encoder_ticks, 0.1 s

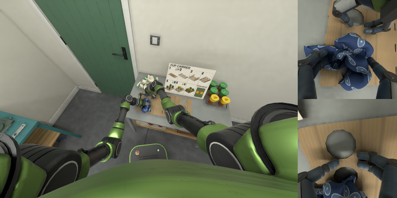R joints -9 30 46 39 -61 104, 636 -68 784, 0 -1 -100, -34 -94 1, 37, tips 0 -26 127, 12 28 130, -12 28 130. L joints -13 7 79 54 -73 67, 547 -4 821, 35 -27 -90, -32 -93 16, 96, tips 0 57 146, 12 -56 147, -12 -56 147. Torso joints 696. Base. Head -6 60. Camera 97 -7 1685, 50 -5 -87, -10 -99 0
1941,2384,2572,2497,1359,3227,37,0,-26,127,12,28,130,-12,28,130,1895,2130,2947,2660,1214,2810,96,0,57,146,12,-56,147,-12,-56,147,696,0,0,2048,1980,2730

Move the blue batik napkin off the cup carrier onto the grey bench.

1941,2393,2540,2504,1374,3212,52,0,-37,130,12,32,131,-12,32,131,1896,2136,2924,2666,1222,2797,96,0,57,146,12,-56,146,-12,-56,146,695,0,0,2048,1979,2729
